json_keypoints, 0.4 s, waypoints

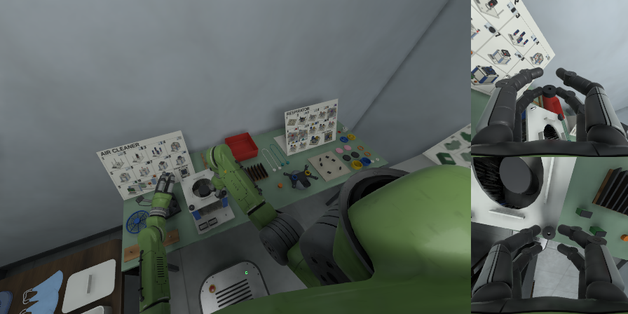R 447 -99 197, 0 0 -100, 33 -94 0, 26, tips 18 -21 146, 18 21 146, -18 21 146, -18 -21 146. L 581 132 240, 95 -31 2, -19 -54 82, 19, tips 19 17 147, 18 -18 147, -18 -17 146, -18 18 147. Base. Head -21 52. Camera 103 -26 888, 58 -22 -78, -35 -94 0
{"right": {"points": [447.0, -99.1, 316.9, 439.4, -77.8, 196.9, 454.4, -121.1, 197.0], "thumb": [18.5, -20.8, 146.5], "index": [18.4, 21.0, 146.3], "middle": [-18.4, 21.0, 146.3], "ring": [-18.4, -20.8, 146.2]}, "left": {"points": [467.0, 169.2, 237.8, 577.3, 121.5, 256.3, 584.8, 142.5, 224.3], "thumb": [18.5, 17.2, 146.8], "index": [18.4, -17.7, 146.8], "middle": [-18.4, -17.4, 146.3], "ring": [-18.4, 17.9, 146.7]}, "base": [0.0, 0.0, 0.000], "head": [-0.360, 0.901]}

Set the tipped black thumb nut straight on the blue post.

{"right": {"points": [446.9, -99.3, 317.3, 439.4, -77.9, 197.3, 454.4, -121.3, 197.4], "thumb": [18.5, -21.0, 146.5], "index": [18.4, 20.5, 146.2], "middle": [-18.4, 21.5, 146.2], "ring": [-18.4, -21.0, 146.2]}, "left": {"points": [483.7, 177.9, 225.0, 574.6, 98.3, 238.7, 594.2, 127.4, 220.2], "thumb": [18.5, 17.4, 146.8], "index": [18.4, -18.1, 147.5], "middle": [-18.4, -10.8, 144.4], "ring": [-18.4, 11.5, 145.1]}, "base": [0.1, 0.0, 0.000], "head": [-0.359, 0.901]}
